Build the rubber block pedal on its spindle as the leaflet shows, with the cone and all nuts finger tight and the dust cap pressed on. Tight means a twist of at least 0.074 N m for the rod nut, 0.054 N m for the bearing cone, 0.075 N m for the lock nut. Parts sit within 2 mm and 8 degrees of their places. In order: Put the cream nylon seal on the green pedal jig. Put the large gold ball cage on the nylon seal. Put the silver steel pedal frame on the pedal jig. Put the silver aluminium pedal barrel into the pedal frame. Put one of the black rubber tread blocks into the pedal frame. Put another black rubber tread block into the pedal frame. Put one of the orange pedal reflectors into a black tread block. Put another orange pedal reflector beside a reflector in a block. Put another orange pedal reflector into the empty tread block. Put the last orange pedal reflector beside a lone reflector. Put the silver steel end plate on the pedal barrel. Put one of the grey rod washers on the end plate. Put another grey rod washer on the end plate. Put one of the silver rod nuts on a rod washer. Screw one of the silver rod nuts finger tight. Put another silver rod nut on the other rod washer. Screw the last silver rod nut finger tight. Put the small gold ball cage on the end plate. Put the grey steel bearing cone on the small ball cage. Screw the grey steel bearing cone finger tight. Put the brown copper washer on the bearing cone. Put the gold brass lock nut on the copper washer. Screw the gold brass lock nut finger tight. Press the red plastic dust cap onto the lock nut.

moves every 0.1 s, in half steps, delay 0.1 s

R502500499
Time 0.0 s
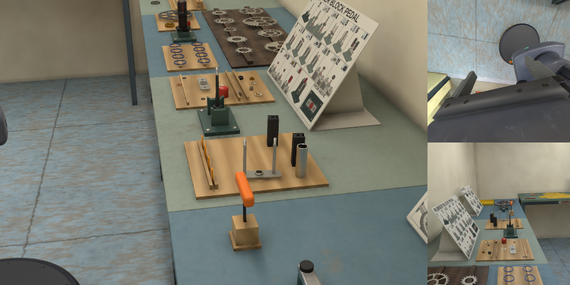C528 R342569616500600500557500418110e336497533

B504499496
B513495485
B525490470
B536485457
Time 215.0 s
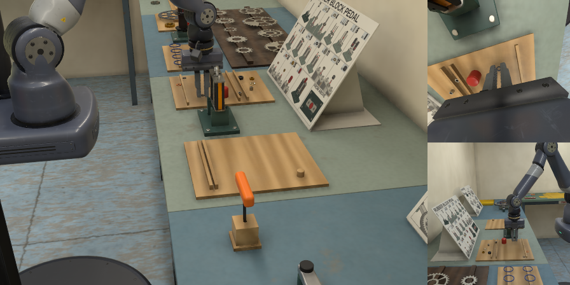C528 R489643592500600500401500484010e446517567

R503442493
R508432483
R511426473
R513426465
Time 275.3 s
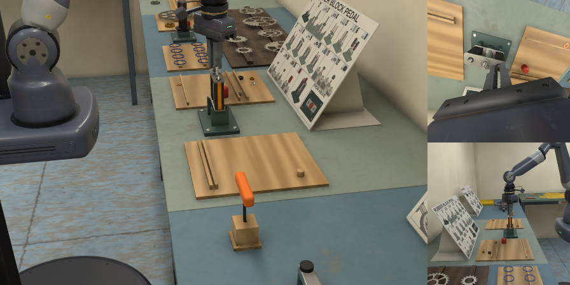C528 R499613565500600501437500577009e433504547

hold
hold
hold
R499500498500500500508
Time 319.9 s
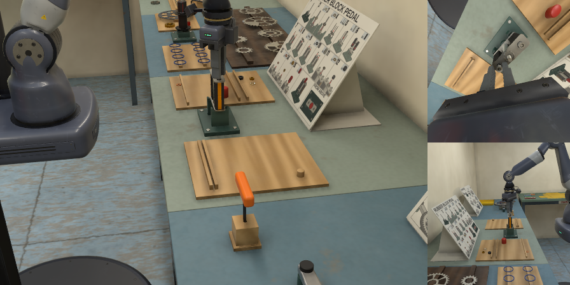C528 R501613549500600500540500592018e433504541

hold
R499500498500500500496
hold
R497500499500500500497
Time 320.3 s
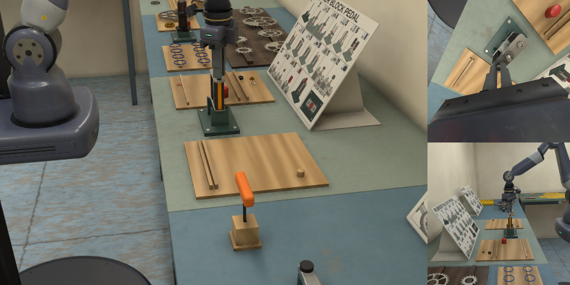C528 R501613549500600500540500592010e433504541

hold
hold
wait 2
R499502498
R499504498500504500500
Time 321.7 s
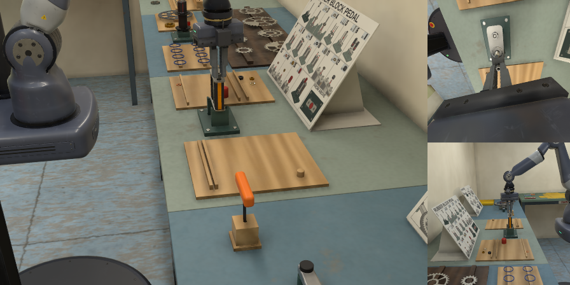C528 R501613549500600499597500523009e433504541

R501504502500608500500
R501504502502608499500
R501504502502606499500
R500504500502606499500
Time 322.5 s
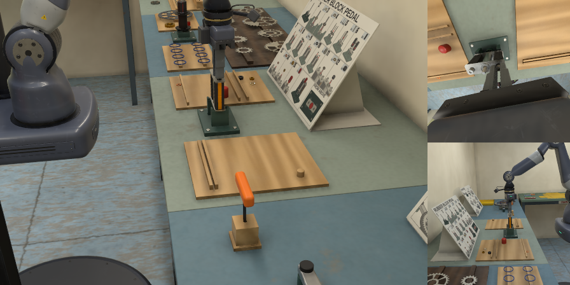C528 R501613549500600500518500402009e434504541

R502502499502606499500
R500502500500606500500
R499502498500608500500
R499502498500606500500
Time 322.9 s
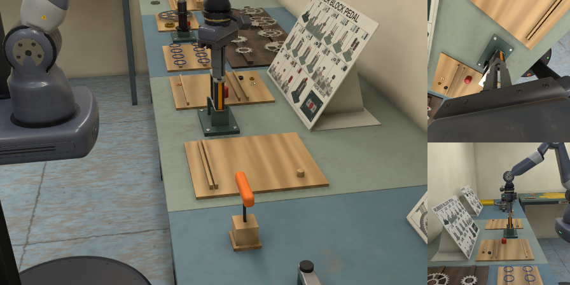C528 R501613550500600500442500419009e434504541

R499502498500608500500
R499502498500608500500
R501502497500606500500
R501502497500606500500
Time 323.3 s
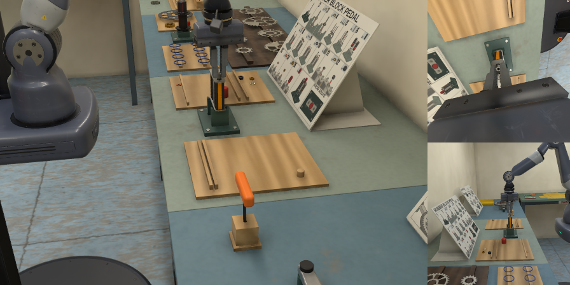C528 R501613550500600500401500486009e433504541

R498502497500608500500
R498502497500604500500
R499502498500584500500
R499502498498560501500
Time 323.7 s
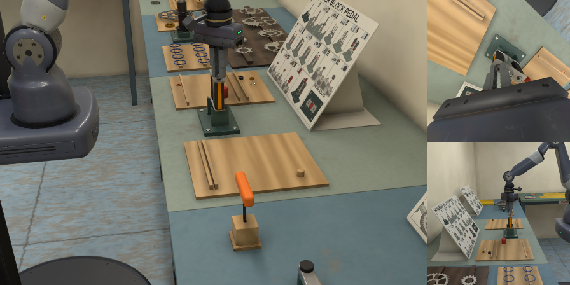C528 R501613550500600500415500553009e433504541

R499502498498532501500
R499502498500512500500
hold
hold
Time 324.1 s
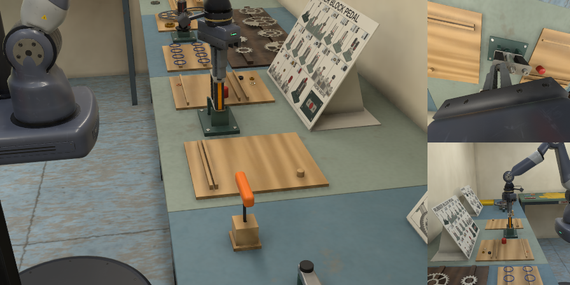C528 R501613550500600500441500581009e434504541

hold
hold
R499500498500500500508
hold
hold
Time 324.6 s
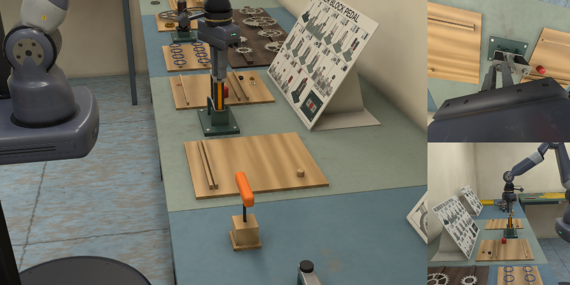C528 R501614549500600500441500581017e434504541

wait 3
R499498498500496500500
R499498498500478500500
R499498498500454500500
R497498499500426500500
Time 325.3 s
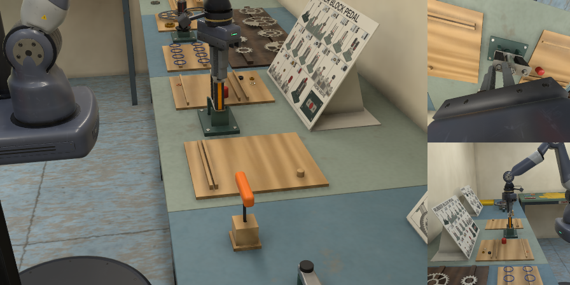C528 R501613549500600500435500576017e434504541

R497498499500404500500
R500500500500396500500
R500500500500396500500
R499498498500396500500
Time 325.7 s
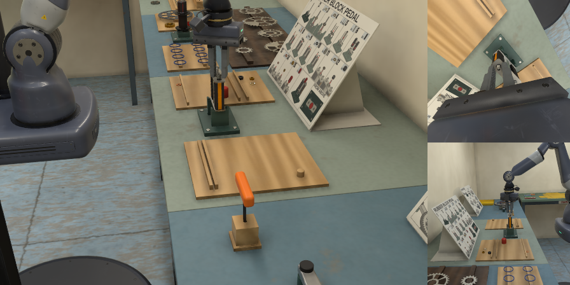C528 R501613549500600500404500530017e434504541

R499498498500396500500
R499498498500394500500
R500498500501392502500
R499500498501394502500
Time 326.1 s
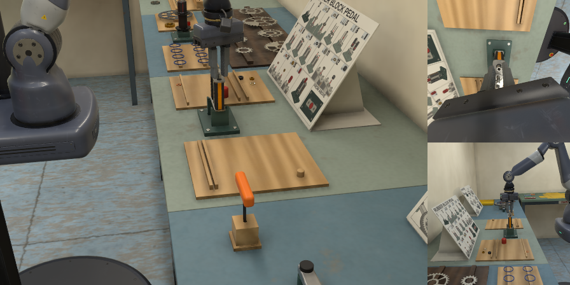C528 R501613549500600500417500444017e433504541

R499500498500394500500
R497500499500394500500
R497500499500396500500
R497500499500394500500
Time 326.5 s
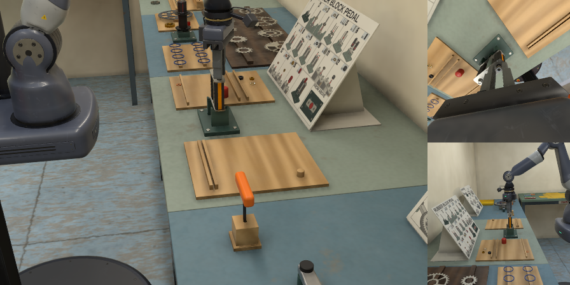C528 R501613549500600500474500403017e434504541

R498498501500394500500
R498498501500396500500
R499498498500394500500
R498498497500394500500
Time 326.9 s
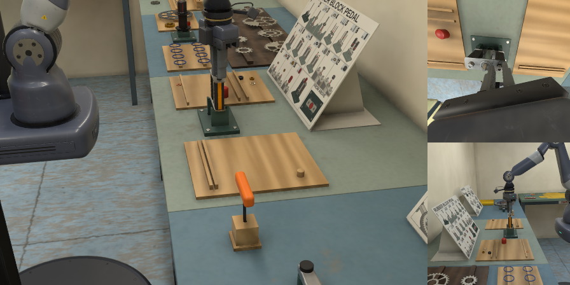C528 R501613550500600500559500420017e433504541

R498498497500394500500
R499500498500394500500
R500500500500394500500
R499500498500394500500
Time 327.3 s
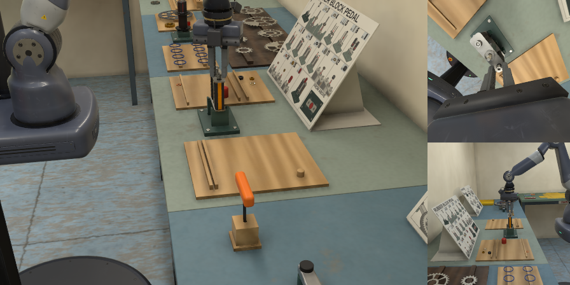C528 R501613549500600500599500487017e433504541

R499500498500394500500
R499498498500394500500
R500498500500398500500
R499498498500418500500
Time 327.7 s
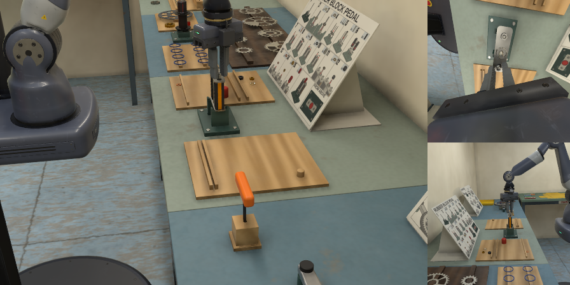C528 R501613549500600500577500563017e433504541

R499500498500440500500
R499500498500468500500
hold
hold
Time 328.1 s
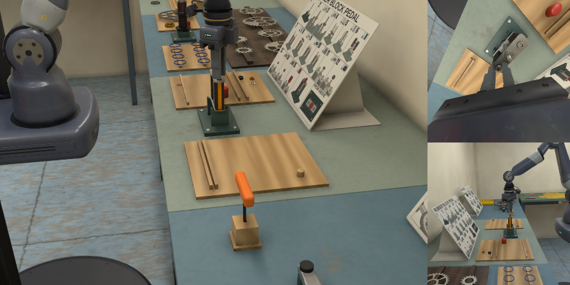C528 R501613549500600499541501591017e433504541

hold
hold
R499498498502500499496
hold
R499500498500500500496
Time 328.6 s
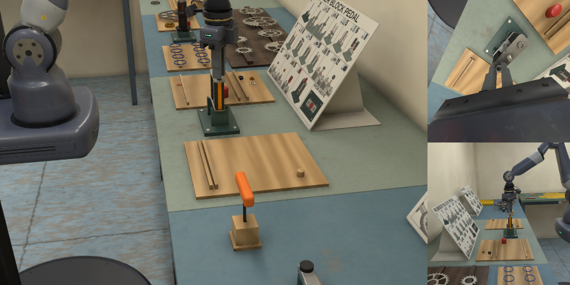C528 R501613549500600500540500592013e433504541

hold
R499500498500500500497
hold
hold
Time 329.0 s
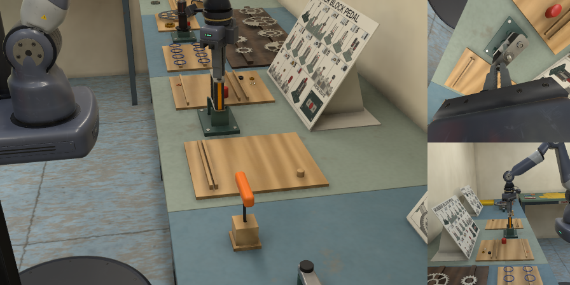C528 R501613549500600500540500592009e433504541

hold
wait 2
R497500499500512500500
R497500499500534500500
R499500498500560500500
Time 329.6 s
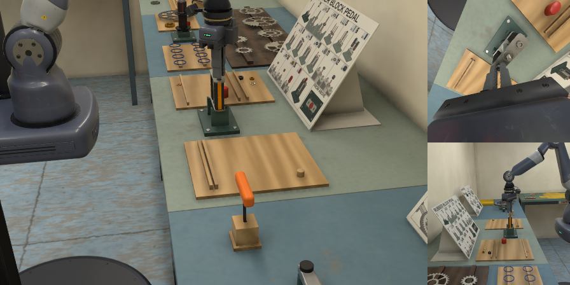C528 R501613549500600500547500588009e433504541

R499500498500586500500
R499500498500600500500
R500500500500606500500
R500500500500606500500
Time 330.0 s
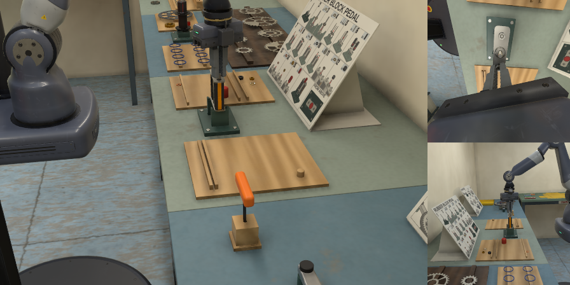C528 R501613549500600500591500541009e433504541

R500500500500604500500
R500500500500606500500
R500500500500606500500
R500500500500604500500
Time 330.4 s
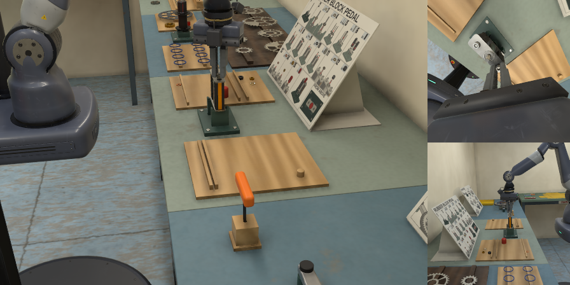C528 R501613549500600500593500462009e433504541

R500500500500606500500
R500500500500606500500
R500500500500604500500
R500500500500606500500
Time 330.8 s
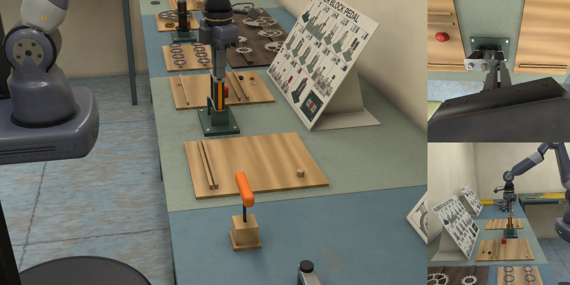C528 R501613549500600500538500407009e434504541

R499500498500606500500
R499500498500606500500
R499500498500606500500
R499500498500604500500
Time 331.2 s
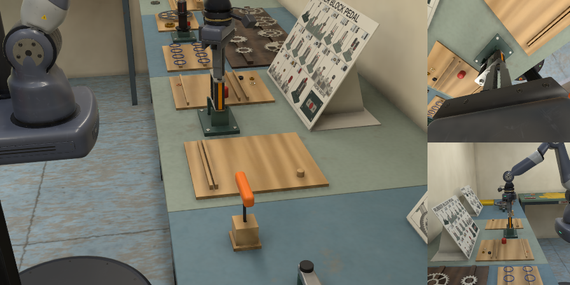C528 R501613549499600500458500409009e434504541

R499498498500604500500
R499498498500606500500
R499498498499606498500
R499498498499606498500
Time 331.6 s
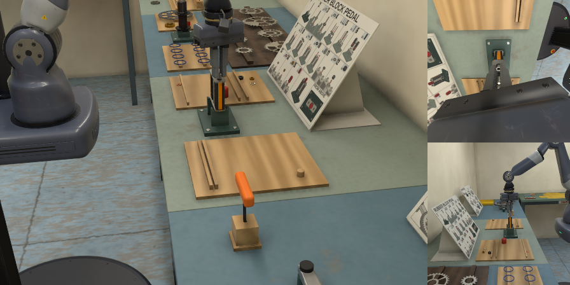C528 R501613549500600500406500467009e434504541

R499500498500606500500
R499500498500606500500
R499498498500604500500
R497498499500592500500
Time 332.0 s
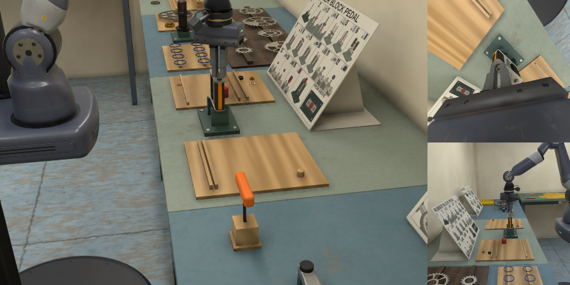C528 R501613549500600500411500545009e434504541

R497498499500572500500
R497498499500546500500
R499498498500520500500
hold
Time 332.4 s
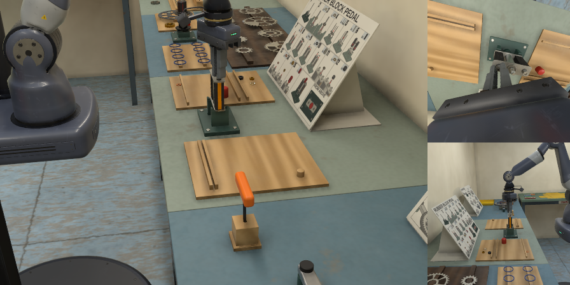C528 R501613549500600500441500580009e433504541

hold
hold
R498498501500500500508
hold
hold
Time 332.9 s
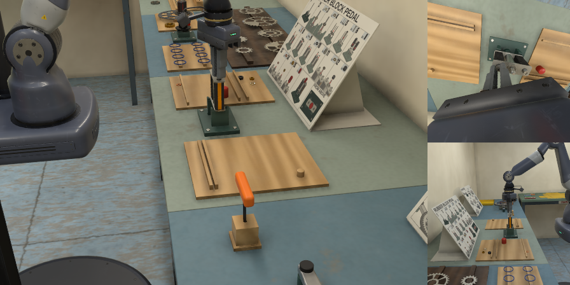C528 R501613549500600500441500581009e433504541

R499500498
hold
hold
R499500498500496500500
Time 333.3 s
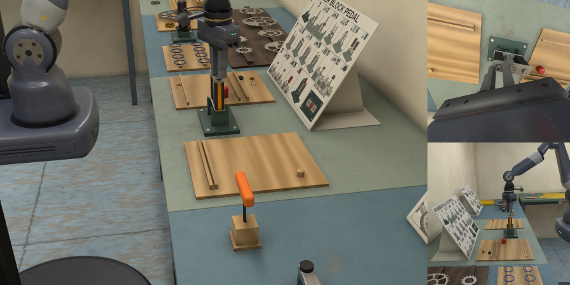C528 R501613550500600500441500581017e433504541

R499500498500478500500
R500500500500454500500
R498500501500426500500
R497500499500404500500
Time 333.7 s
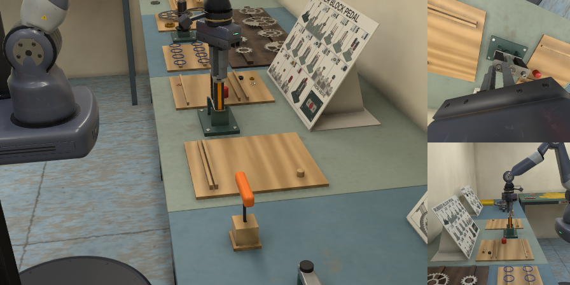C528 R501613549500600500432500573017e434504541

R499498498502396499500
R499498498502396499500
R499500498500394500500
R500500500500394500500
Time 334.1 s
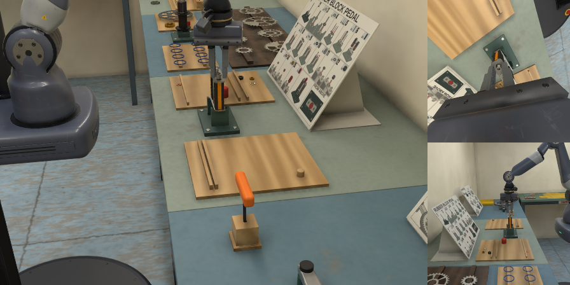C528 R501613550500600500400500500017e433504541

R500498500500396500500
R497498499500394500500
R497498499500394500500
R499498498500396500500
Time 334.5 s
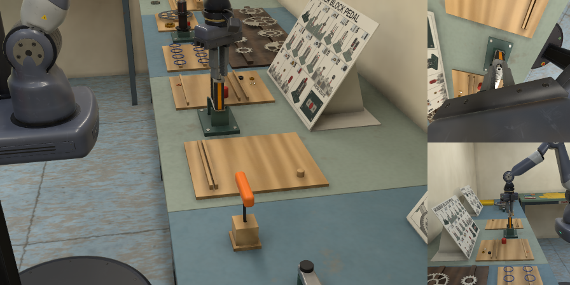C528 R501613550500600500431500428017e434504541

R499500498500394500500
R499500498500396500500
R499500498500396500500
R501498497500394500500
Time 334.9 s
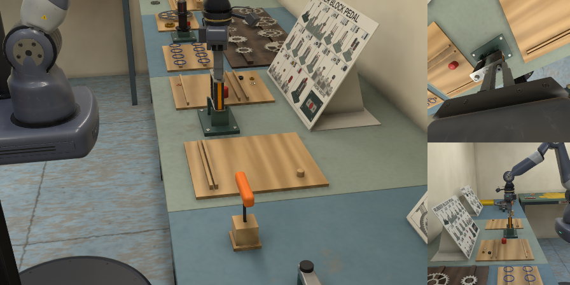C528 R501614550500600500503500400017e433504541

R501498497500394500500
R499500498500394500500
R497500499500394500500
R497498499500394500500
